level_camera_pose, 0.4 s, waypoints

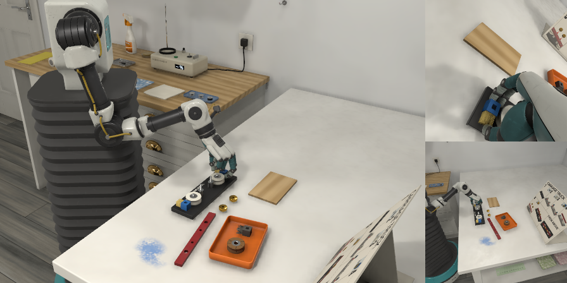R 34 789 1270, -7 100 7, 84 9 -53, 37, tips 14 19 124, 24 71 125, 6 71 125, -10 43 56, -22 42 51. Base. Camera 825, 0 47 88, 100 -1 0
R509697568493600507584509447037t500500500i500500500m500500500r500500500l500500500 B500500500

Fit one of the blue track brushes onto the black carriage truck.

R508698568493599507584510447054t500491500i500509500m500510500r500498504l501498502
